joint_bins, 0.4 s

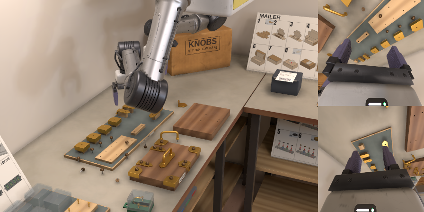R joints 23 31 -70 117 32 -96 -9, 295 -93 971, 0 -1 -100, -99 15 0, 56. L joints -5 39 -41 129 25 -97 4, 240 202 977, 0 0 -100, 76 65 0, 94. Torso joints 587. Base. Camera -539 1464 1648, 42 -80 -43, -89 -46 -1

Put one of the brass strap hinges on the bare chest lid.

155 112 96 93 139 153 32 85 95 169 146 124 138 178 121 255 128 128 128 128
